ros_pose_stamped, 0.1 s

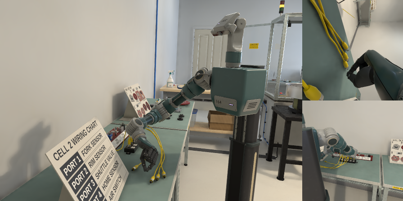R 491 -58 42, 53 48 -70, -63 77 5, 0, tips 20 42 122, 17 51 123, 7 46 61, -10 44 55, -22 43 50. Base. Camera 1014 788 535, -53 -83 -18, -85 53 3
pose: {position: {x: 0.4914, y: -0.0577, z: 0.0424}, orientation: {x: -0.301, y: 0.870, z: 0.154, w: 0.359}}
gripper: {position: 0.0000}
thumb: {thumb_x: 0.0202, thumb_y: 0.0420, thumb_z: 0.1215}
index: {index_x: 0.0170, index_y: 0.0510, index_z: 0.1228}
middle: {middle_x: 0.0068, middle_y: 0.0456, middle_z: 0.0615}
ring: {ring_x: -0.0100, ring_y: 0.0437, ring_z: 0.0548}
little: {little_x: -0.0222, little_y: 0.0427, little_z: 0.0501}
base: {forward: 0.0000, left: 0.0000, turn_left: 0.000}

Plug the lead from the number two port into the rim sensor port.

pose: {position: {x: 0.4975, y: -0.0624, z: 0.0301}, orientation: {x: -0.334, y: 0.852, z: 0.150, w: 0.374}}
thumb: {thumb_x: 0.0152, thumb_y: 0.0360, thumb_z: 0.1245}
index: {index_x: 0.0160, index_y: 0.0590, index_z: 0.1258}
middle: {middle_x: 0.0068, middle_y: 0.0446, middle_z: 0.0645}
ring: {ring_x: -0.0100, ring_y: 0.0427, ring_z: 0.0578}
little: {little_x: -0.0212, little_y: 0.0407, little_z: 0.0521}
